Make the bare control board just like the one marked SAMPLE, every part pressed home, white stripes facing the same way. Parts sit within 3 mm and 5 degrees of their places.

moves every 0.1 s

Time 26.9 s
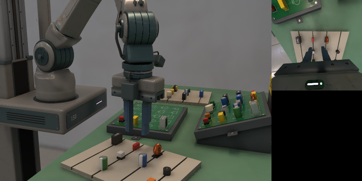C514 R502562411499600501585501448032e480462487

R510505457499508500500
R507507469499506499500
R504508482500504499500
R501508493
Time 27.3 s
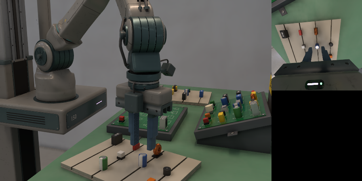C514 R505565399500600500581500441032e483471477

R501506498
R501504501
hold
hold
R500500500
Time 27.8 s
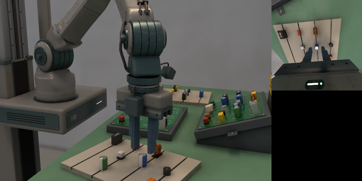C514 R505567399500600500581500441032e484472476

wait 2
R499505500500501500500
R499510500
R499513500
R500513500
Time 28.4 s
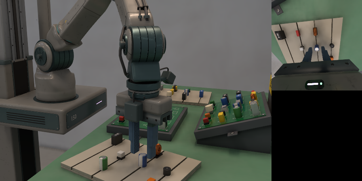C514 R505570399500600500581500441032e484473476

R500511500
R500510500
hold
R499502500
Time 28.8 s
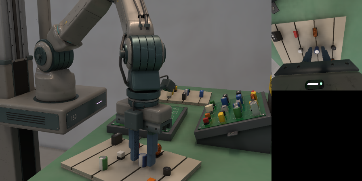C514 R505574399500600500581500441032e485475475

hold
R500500500500500500468
hold
hold
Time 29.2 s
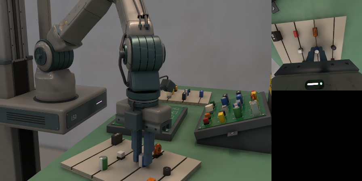C514 R505574399500600500581500441016e485475475

hold
R500495500
R500487500
R501475504
R501464511
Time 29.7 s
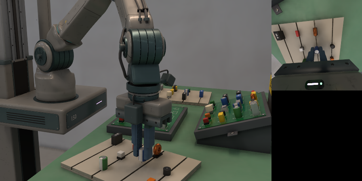C514 R505569400500600500581500441016e484473476

R503462525500499500500
R505471541500498500500
R507484552500496501500
R507493556500494501500e493476541
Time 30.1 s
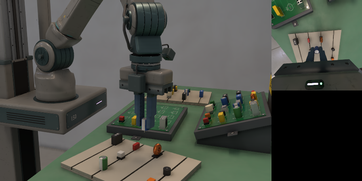C514 R507557414500600500582499443016e480461489

R507498557500492501500e492478538
R507500557500491500500e488479535
R507500557501491500500
R507500557501492500500
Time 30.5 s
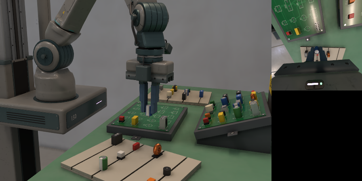C514 R510557437500600500588499453016e476452504

R507500556500492501500
R507502555500492500500
R505504546501493500500
R503506531501494500500
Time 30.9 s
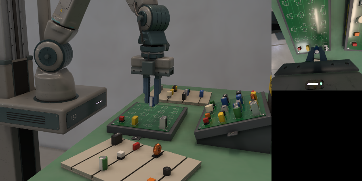C514 R513558459500600500593500463016e469447514

R502507516
R501508506500498500500
R500506501
R500504499500500500500
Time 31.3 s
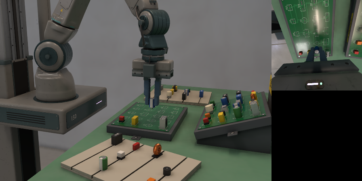C514 R513561463500600500594500467016e470447515

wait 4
R500500500
hold
hold
R500504501
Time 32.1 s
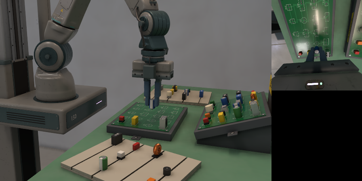C514 R513561463500600500594500466016e470447515

R501509502
R501514502
R501515501
R500514501
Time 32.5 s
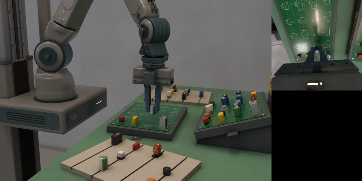C514 R514567464500600500594500466016e473449515

R500512501
R500509500
R500507500
R500507500
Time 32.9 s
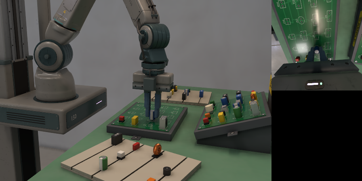C514 R514570464500600500594500466016e475450513

R500507500
hold
hold
R500500500
hold
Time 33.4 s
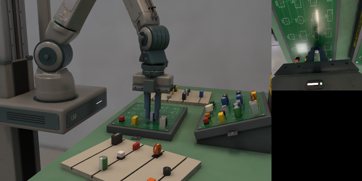C514 R514571464500600500594500466016e476451513

hold
hold
R500500500500500500515
R500500500500500500506
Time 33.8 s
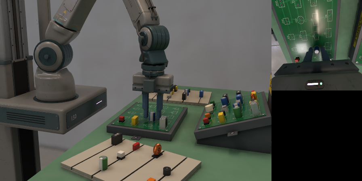C514 R514571464500600500594500466031e476451513

hold
R500493500
R500485499
R501479486
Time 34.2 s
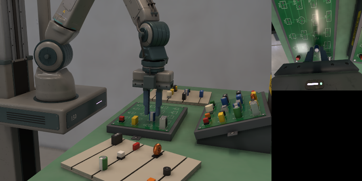C514 R514567463500600500594500466022e474450514

R502480468500500500508
R503486451500501500500
R503494443500503500500
R503499440500505500500
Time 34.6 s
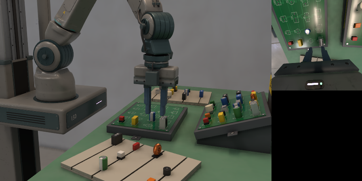C514 R515562444500600500593500464030e477452507

R503500439500507500500
R503500439500507500500
R504501440500508500500
R504501440499508500500
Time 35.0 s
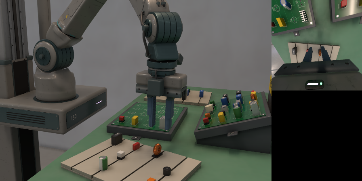C514 R516562419500600501589501454030e484462492

R503501439499508500500
R503501440499508499500
R503504443500508499500
R503505457500507499500
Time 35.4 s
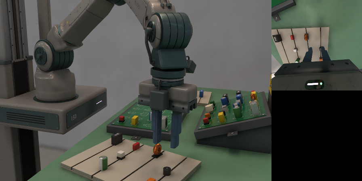C514 R517563395500600500583500444030e487476475

R501507473500505500500
R501507488499503500500
R501507496
R501505500
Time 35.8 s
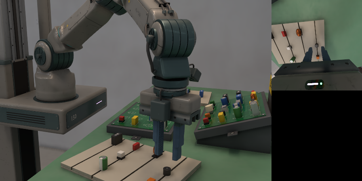C514 R517566390500600500581500441030e487483469

R500503501
hold
hold
hold
R500505500
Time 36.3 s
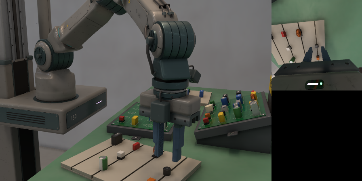C514 R517567391500600500581500441030e488483469

R500511500
R500516500
R499516500
R499514500
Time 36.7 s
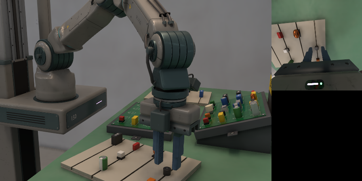C514 R517572391500600500581500441030e488485469

R500511500
hold
hold
hold
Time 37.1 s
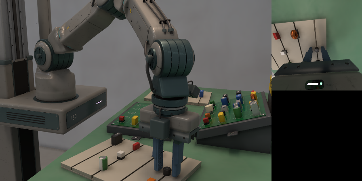C514 R517575391500600500581500441030e489486468

R500500500500500500470
hold
hold
hold
R500495500
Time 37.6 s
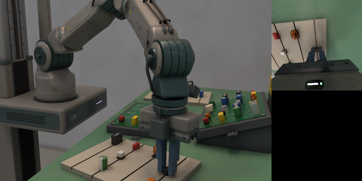C514 R517575391500600500581500441014e489486468

R500487500
R499475504
R498463512
R495462525
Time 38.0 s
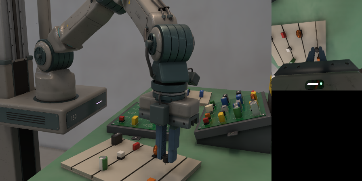C514 R517566392500600500581500441014e487480471

R492471541500498500500e494462538
R491484553500496500500
R490493558500495501500
R489498558501494501500
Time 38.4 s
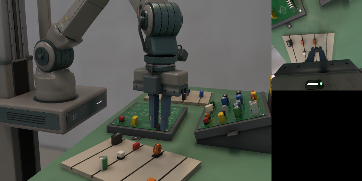C514 R513558412500600499584499445014e484465487

R489500558501493501500
R489499559501493500500
R489499559500493500500
R490499558500494500500
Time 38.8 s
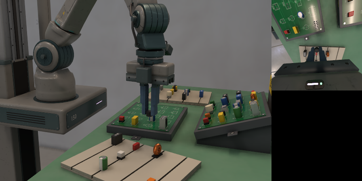C514 R509558435501600500588499453014e476453502

R490500558500494501500
R490500557501493501500
R489502556501493500500
R491504546501494500500
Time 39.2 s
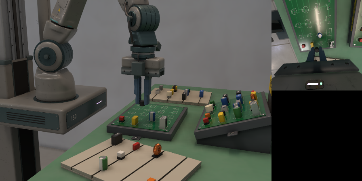C514 R505558459500600500592500462014e464445514

R494506531500495500500
R498507516
R499508506
R500506501
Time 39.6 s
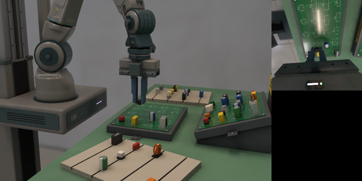C514 R504561468500600500594500466014e461443517

R500504499
hold
hold
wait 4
R500505501
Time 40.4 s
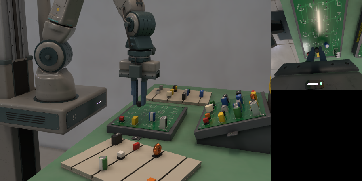C514 R504562467500600500594500466014e462444516

R500509502500499500500
R500514502
R500516501
R500515501
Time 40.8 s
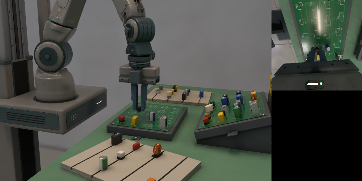C514 R504567468500600500594500467014e465445515

R501512500
R500509500
R500508500
R500507500
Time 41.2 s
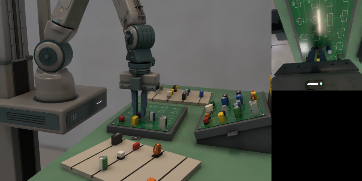C514 R504571468500600500594500467014e469447514

R500506500
R500504500
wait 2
R500500500
hold
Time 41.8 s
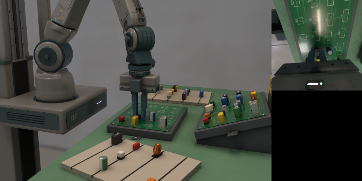C514 R504572468500600500594500467014e469447514

hold
hold
R500500500500500500515
R500500500500500500506
hold
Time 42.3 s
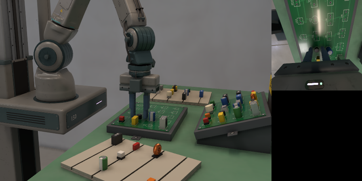C514 R504572468500600500594500467024e469447514

hold
R500497500
R500489500
R500481494
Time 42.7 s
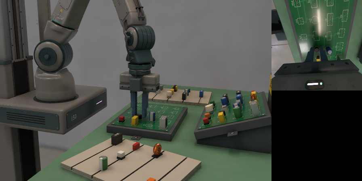C514 R504571468500600500594500467020e468447514

R501477480
R502479464500501500508
R503487452
R503495446500503500500
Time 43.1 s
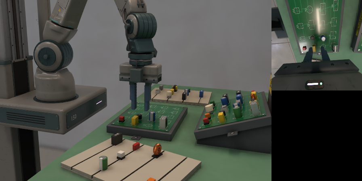C514 R505562456500600500594499466028e467447511

R503500444500504500500
R503500444500505500500
R503500445500506500500
R504501445500506500500
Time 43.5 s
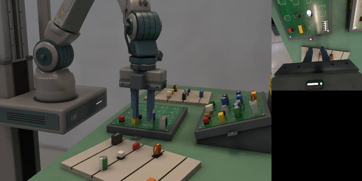C514 R506562433500600500591500460028e476454499

R504501445500506500500
R503501444499506500500
R502500444499506500500
R503500445500506500500
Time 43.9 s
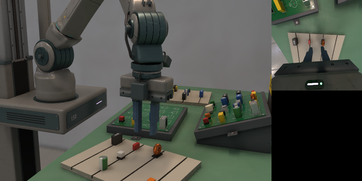C514 R507562410499600500588500452028e482465485

R503501445500506499500
R503502445499506499500
R503503446499506500500
R503504453500505500500
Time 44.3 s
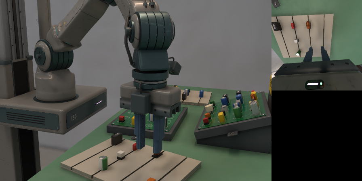C514 R508563388500600500583500445028e483479468

R502507466500504500500
R501508481499503499500
R501507493
R501506498
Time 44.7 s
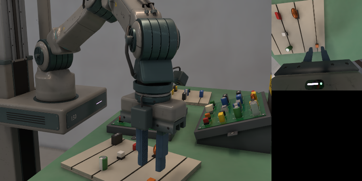C514 R508566379500600500581500441028e482488460

R500504500
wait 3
R500500500
hold
hold
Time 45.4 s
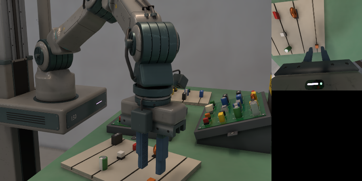C514 R508567379500600500581500441028e483488460

R500503500500499500500
R500508500500498500500
R500512500
R499513500
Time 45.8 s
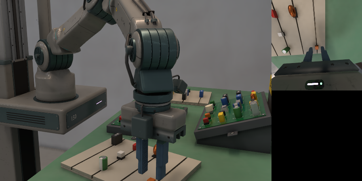C514 R508570378500600500582500443028e483489460

R499512500
R500510500
R500506500
hold
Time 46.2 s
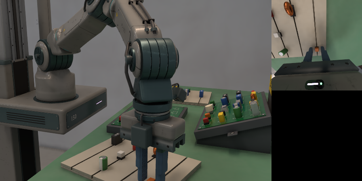C514 R508573378500600500582500443028e483490459

R500500500
R501500500500500500472
hold
hold
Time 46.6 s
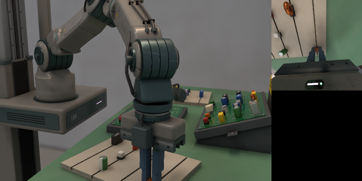C514 R508574378500600500582500443012e483491459

hold
R499499500
R499493500
R500484501
R500472506
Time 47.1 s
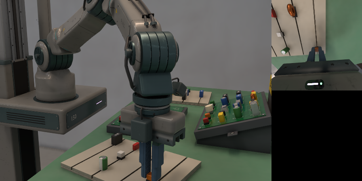C514 R508569379500600500582500443012e483489460

R498463514
R495465528500499500500
R493475541500498500500e500460537
R492488550501497501500
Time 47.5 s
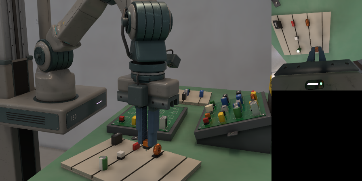C514 R506558391501600499583499444012e482476470

R492495553501496501500
R491498553501495501500
R491499553500495500500
R492499553500495500500
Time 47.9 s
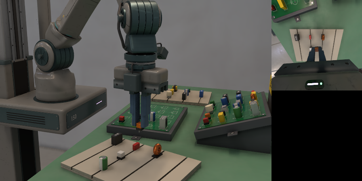C514 R503557413501600499586499450012e479462486

R492500554500496501500
R491499553501496501500
R491499553501496500500
R491499553500495500500
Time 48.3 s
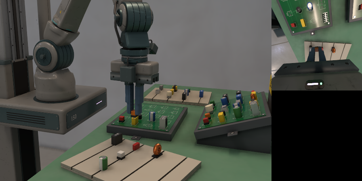C514 R500557434501600500589499455012e472451500

R492500553500495501500
R492500553500495501500
R491500552501496500500
R491500552501496500500
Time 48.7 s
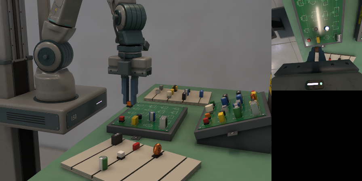C514 R496557456500600500592500461012e461444512

R492502551501495500500
R494505540500496500500
R496507525500497500500
R498507511
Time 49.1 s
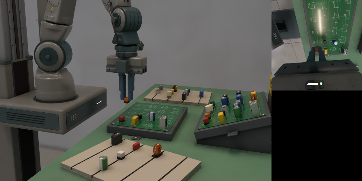C514 R494559470500600500594500466012e451440517

R499507504
R500505501
R500503500
hold
